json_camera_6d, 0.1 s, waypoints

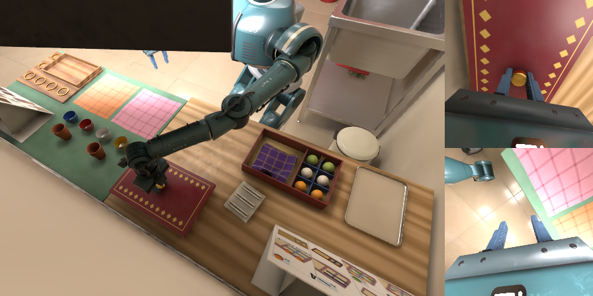R -293 -405 1069, 5 52 85, -77 57 -30, 50. L -215 132 781, 5 54 84, 49 -75 45, 29. Base. Camera 785, -5 -53 -85
{"right": {"position": [-0.293, -0.405, 1.069], "rotation": [0.641, 0.635, -0.432, -0.766, 0.567, -0.303], "gripper": 0.050}, "left": {"position": [-0.215, 0.132, 0.781], "rotation": [-0.872, -0.385, 0.301, 0.486, -0.751, 0.447], "gripper": 0.029}, "base": [0.000, 0.000, 0.000]}

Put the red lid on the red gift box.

{"right": {"position": [-0.293, -0.405, 1.069], "rotation": [0.641, 0.635, -0.432, -0.766, 0.567, -0.303], "gripper": 0.050}, "left": {"position": [-0.199, 0.103, 0.742], "rotation": [-0.873, -0.386, 0.300, 0.486, -0.751, 0.448], "gripper": 0.000}, "base": [0.000, 0.000, 0.000]}
